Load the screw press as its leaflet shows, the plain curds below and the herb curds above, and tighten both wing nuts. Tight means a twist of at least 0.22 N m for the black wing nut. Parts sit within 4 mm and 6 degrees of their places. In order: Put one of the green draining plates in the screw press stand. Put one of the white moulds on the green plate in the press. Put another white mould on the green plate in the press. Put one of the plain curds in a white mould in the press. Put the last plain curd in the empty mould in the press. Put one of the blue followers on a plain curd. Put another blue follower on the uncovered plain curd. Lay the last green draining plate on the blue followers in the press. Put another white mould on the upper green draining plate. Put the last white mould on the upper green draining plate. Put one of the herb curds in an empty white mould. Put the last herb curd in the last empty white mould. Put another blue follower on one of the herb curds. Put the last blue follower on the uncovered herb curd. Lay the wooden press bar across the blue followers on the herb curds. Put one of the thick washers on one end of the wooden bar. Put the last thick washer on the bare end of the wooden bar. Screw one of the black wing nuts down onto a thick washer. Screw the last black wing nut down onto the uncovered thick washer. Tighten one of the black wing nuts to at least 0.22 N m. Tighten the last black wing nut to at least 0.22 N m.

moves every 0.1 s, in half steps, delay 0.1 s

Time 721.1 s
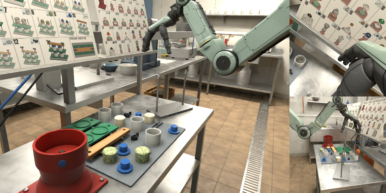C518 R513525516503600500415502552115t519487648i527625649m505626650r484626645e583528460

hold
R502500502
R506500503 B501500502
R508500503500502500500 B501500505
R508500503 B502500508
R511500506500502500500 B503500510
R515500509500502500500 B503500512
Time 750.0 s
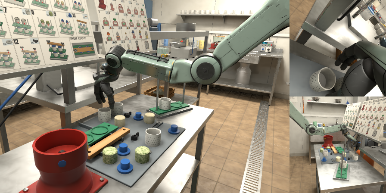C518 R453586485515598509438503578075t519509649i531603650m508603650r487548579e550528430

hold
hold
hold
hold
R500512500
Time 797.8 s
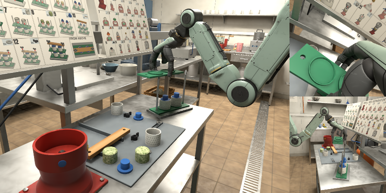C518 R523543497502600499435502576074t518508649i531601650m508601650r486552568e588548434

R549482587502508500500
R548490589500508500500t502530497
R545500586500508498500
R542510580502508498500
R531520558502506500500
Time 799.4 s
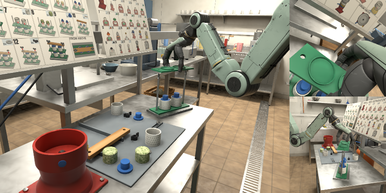C518 R537547523502600500441501581074t519508649i531601650m508601650r486552568e593546445

R500508500
R500510500
R500508500
R500508500
R500508498
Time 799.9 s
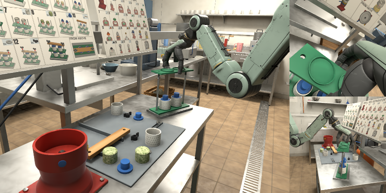C518 R537550524502600500441501581074t519508649i531601650m508601650r486552568e593546444

R500508498
R500506500
hold
R500500500
hold
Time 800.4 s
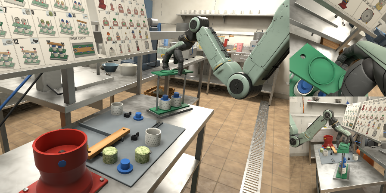C518 R537551523502600500441501581074t519508649i531601650m508601650r486552568e594547443

hold
R500510500500500498500
R500524498502500498500
R500540498
R500552498
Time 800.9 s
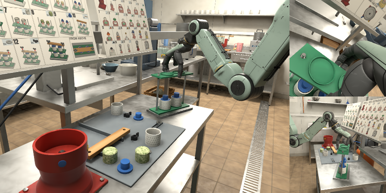C518 R537557523503600501441501581074t519508649i531601650m508601650r486552568e595548440

R500560500
R500564500
R500564500
R500560500
R500552500
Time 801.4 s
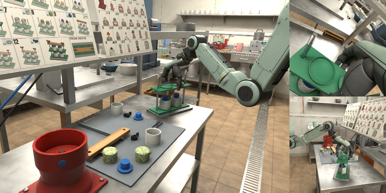C518 R537576523503600501441501581074t519508649i531601650m508601650r486552568e600551433

R502542498
R502522498
hold
hold
hold
hold
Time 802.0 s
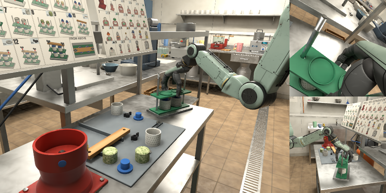C518 R537580523503600501441501581075t519507649i531601650m508601650r486552568e601552431

Rt501515500i499493500m500491499
Rt500499500i500499500m500499500
R500498500i500501500m500501500
hold
Rt500501500i500501500m500501500
Rt500499500i500501500m500501500
Rt500496500i500506500m500505500r500500501
R500496500t500492500i500509500m500510500r500498505
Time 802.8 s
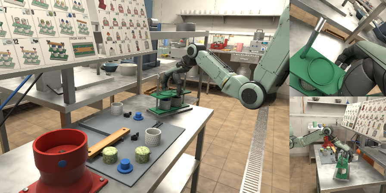C518 R537580523503600501441501581084t519503649i531607650m508606650r486552568e601552431

R500480498i500508500r500499506
R501462492t501503500i500496500m500497500r501497510
R503458470t501508500i500495500m500495500
R503464444t501510500i500495500
R505472422498498500500t500504500i500497500m500496500
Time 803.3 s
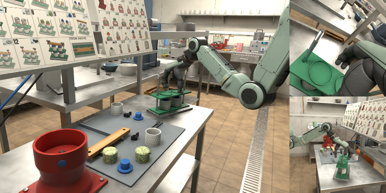C518 R537570514503600501441500581080t520507649i531606650m508607650r487548579e601552429

R503478407t499500500i500499500m500499500
R498488402t500507500i500495500m500495499r500500499
R490500401498498500500t500501500i500499500m500499500r500500501
R479512403t500503500i500498500m500498500r500500501
R469518406t500498500i500501500m500501500
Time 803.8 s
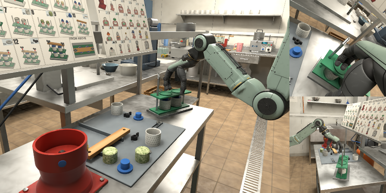C518 R535569490502600501440501580074t520510649i531603650m508603650r487548580e609555414

R462516409498498500500t500499500
R458514408
R458510408
R458508408496498499500
R458512412
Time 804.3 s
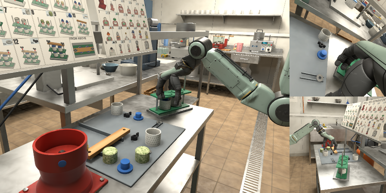C518 R524572464503600501439501579075t519509649i531603650m508604650r487548580e613556408

R459518414
R459524414498498502500
R461528415
R463534419
R463538427498498500500
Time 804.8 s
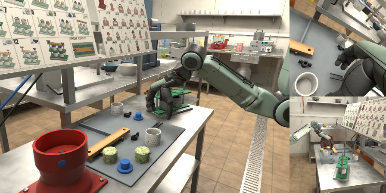C518 R512580439503600500439501579075t519509649i531603650m508604650r487548580e613556407

R474540449
R484536471498498502500
R494522489
hold
hold
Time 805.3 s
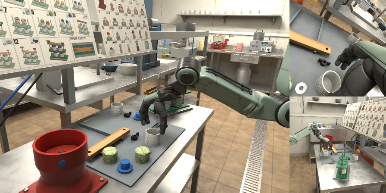C518 R509587433502600500438502578075t519509649i531603650m508604650r487548580e613556407

hold
R500510500
R500522500t500501500i500498500m500498500
R500526500t500504500i500496500m500495500
R500524500i500498500m500498500r500500499
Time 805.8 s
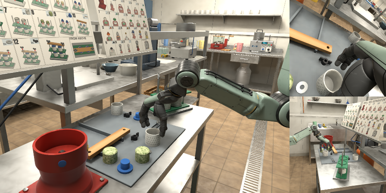C518 R509591433503600499438502578072t520510649i531601650m508602650r487548580e614556407

R500522500t500500499i500499500
R500520500t500502500i500497500m500497500
R500510500t500505500i500493500m500493500
Rt500509500i500490500m500490500r500500501
R500500500t500511500i500489500m500489500
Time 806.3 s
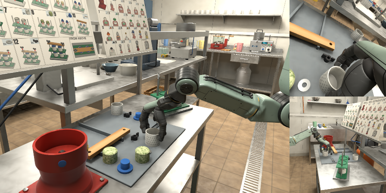C518 R509595433502600499438502578058t520517649i531594650m508594650r487548579e615556407

Rt500509500i500495500m500495500
Rt500501500i500499500m500500499
Rt500506499i499497499m500498499r500500498
Rt501511499i499495499m500495499r500500496
Rt501513498i499494499
R500496500t501514498i499492499m500493499r500500496
R503478507r500500497
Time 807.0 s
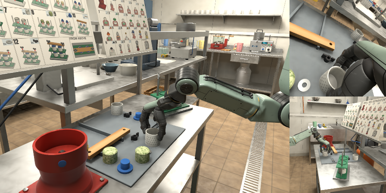C518 R509595433502600499438502578053t520519649i531591650m508591650r487548576e615556407

R508458515r500500497
R518446539r500500497
R530444564
R536450579500502500500r500501497
R539456585
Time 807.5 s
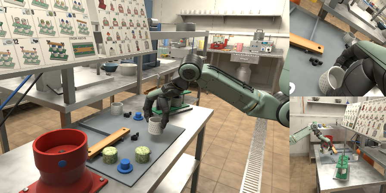C518 R514582444502600499438502578052t520519649i531591650m508591650r487549572e615556407

R540462588500502498500r500501497
R540466590
R538468591502502498500r500501498
R538468591
R538464589502502500500r499502499
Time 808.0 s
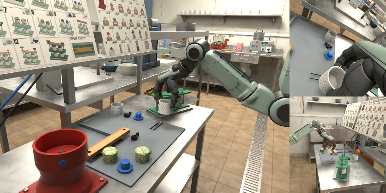C518 R525572469502600498439503579052t520519649i531591650m508591650r487550568e611556410

R536460587
R534460589502502498500
R530462590
R517470594500504498500
R500482597
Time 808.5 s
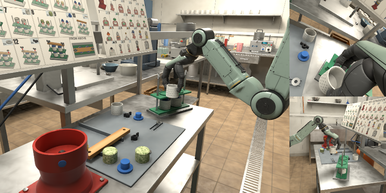C518 R534561497502600498440503580052t520519649i531591650m508591650r486552567e602554423

R483502594502502500500
R470518584
R470526560
R478526537
R487518516
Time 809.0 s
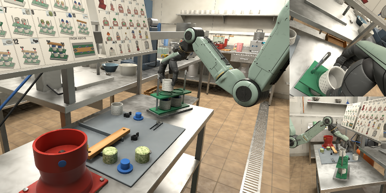C518 R529565517503600498441503581052t520519649i531591650m508591650r486552567e595550435

hold
hold
hold
hold
hold
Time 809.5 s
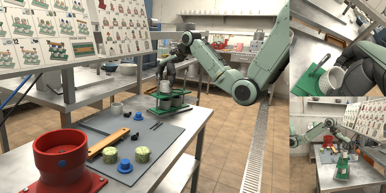C518 R528566517502600499441502581052t520519649i531591650m508591650r486552567e595550435

hold
R502502498502500498500
R502506498
R500510500
R500510502
R500510500
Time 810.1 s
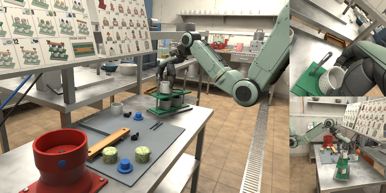C518 R528568517503600500441502581052t520519649i531591650m508591650r486552567e596550434

R500512500
R500512500
R500506500
R500500500
R500500500
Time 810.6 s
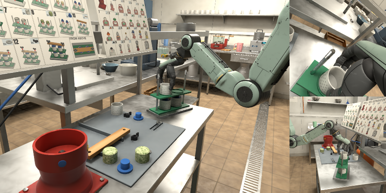C518 R528570517503600500441502581052t520519649i531591650m508591650r486552567e596551433

hold
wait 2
R500500500
Rt500509499i500495500m500496499
Rt500502500i500499500m500499500
R500500500500498500500t500499500i500501500m500501500
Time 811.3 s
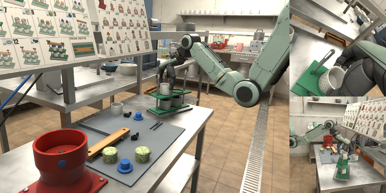C518 R528570517503600500441502581054t519518649i531592650m508591650r486552567e596551433

hold
Rt500499500i500501500m500501500
Ri500501500m500501500
R500494500t500496500i500504500m500504500
R500472500t500493500i500507500m500508500r500498504
R496450497t500499500i500502500m500503500r501497507
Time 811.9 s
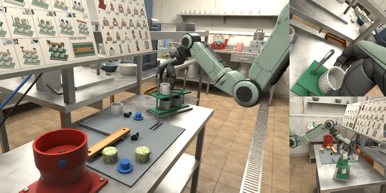C518 R528567517503600500440501580063t519514649i531597650m508596650r486551568e596550434

R489432492500500498500t500498500i500503500m500503500r501497508
R476422486503500496500t500496500i500505500m500505500r500499507
R455424478503498496500t500496500r500500505
R440442472501498496500
R430472468501498494500r500500502
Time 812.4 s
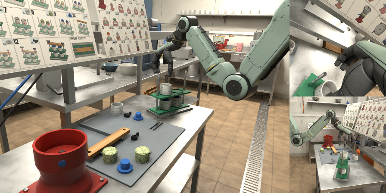C518 R517547512506600503440501580074t519509649i531603650m508603650r487549579e585545440

R424506467
R424538469503500496500
R427558474505500497500
R430568480505498497500
R431570487
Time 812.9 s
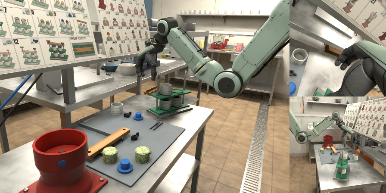C518 R497560505511599505439503579075t519509649i531603650m508603650r486549579e576543436

R426566492502498498500
R421560497505498497500
R417556501
R417554501504498499500
R421552499504498499500
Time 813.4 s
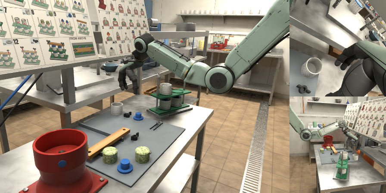C518 R475577504515599508438503579075t519509649i531603650m508603650r486549579e565537436

R433552501
R455548503502500500500
R473540502
R489522502
hold
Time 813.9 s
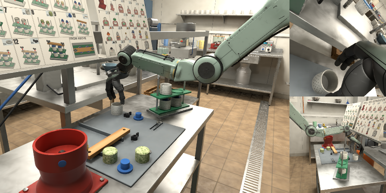C518 R465586505516598508438503579075t519509649i531603650m508603650r486549579e556531438

R502500500
hold
R500504500
R500512500
R502522500t500503500i500498500m500498500
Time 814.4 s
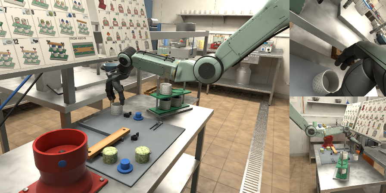C518 R465588505515598509438503578074t519509649i531603650m508603650r486549579e557531438

R502526500t500501500i499500500m500499500
R500524500t500505500i500498500m500498500r500500499
R500522500t500502500m500498500r500500501
R498520500t500505500i500495500m500495500
R500512500t500506500i500492500m500492500r500500501
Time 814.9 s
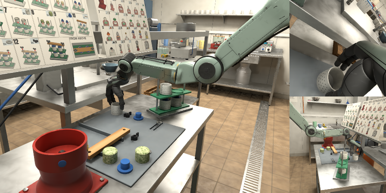C518 R466594505515598508438503579067t520513649i531600650m508600650r486549580e557531438

Rt500509500i500490500m500490500
Rt500511500i500490500m500489500
Rt500503500i500499500m500494500
Ri500499500m500499499r500500499
Rt501508499i499497499m500497498r500500496
Rt501513498i499494499m500495498
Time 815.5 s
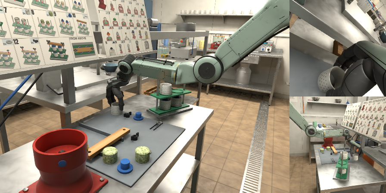C518 R466595505515598509438503579055t520518649i531592650m508592650r486549580e557531438

Rr500500496
R502496500t500513498i500492499m500493498r500500497
R508482503r500500497
R516468511r500500497
R538458527r500501497
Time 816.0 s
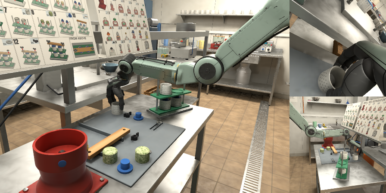C518 R467592505515598509438502579053t520519649i531591650m509591650r486549574e559532438

R558454540
R571454548500502500500m499493499r500501497
R577454551
R581454552t501514498i499493499r500501497
R581456552
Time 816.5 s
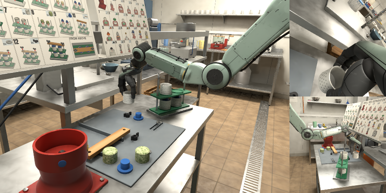C518 R485579517514599509439502579052t519519649i531591650m508591650r486550569e570538441

R580458554500502498500
R580458554
R580458554
R581458552498502500500
R586462544
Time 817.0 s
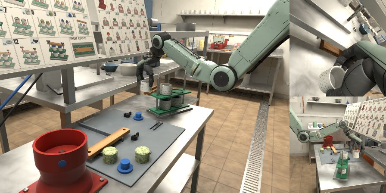C518 R509566533514599509440502580052t519519649i531591650m508591650r486551568e579540447

R592468533500502498500
R597478514
R598490494500502498500
R594508473
R583520463
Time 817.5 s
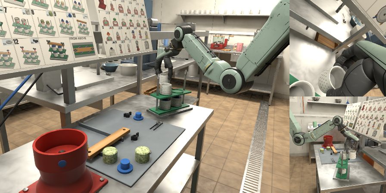C518 R536562535514599509440501580052t519519649i531591650m508591650r486551568e592546444

R560526465498502498500
R537524474
R516516486
hold
hold
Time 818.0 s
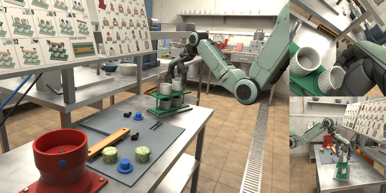C518 R546566529515598508441502581052t519519649i531591650m508591650r486551568e598550437

hold
hold
R498502500
R498504500
R500508500
R500510500
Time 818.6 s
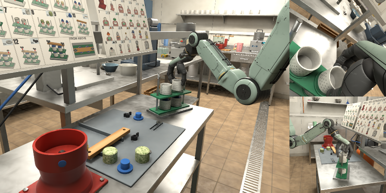C518 R545568529516598508441503581052t519519649i531591650m508591650r486551568e598550436

R500510500
R500508500
R500510500
R500510500
hold
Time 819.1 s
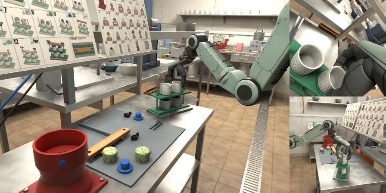C518 R545570529515598508441502581052t519519648i531591650m508591650r486551568e599550436

R500500500
hold
hold
hold
hold
R500500500
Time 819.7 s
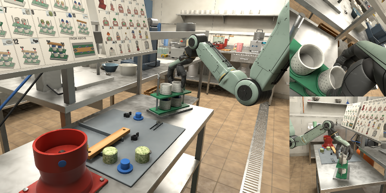C518 R545570529516598508441503581053t519519648i531591650m508591650r486551568e599550436

Rt501507499i499496499m500497499
R500500500500498500500t500499500i500499500m500499500
Ri500501500m500501500
hold
Rt500501500i500501500m500502500
Rt500499500i500502500
R500488500t500495500i500506500m500505500r500500501
R500464500t500492500i500508500m500509500r500498506
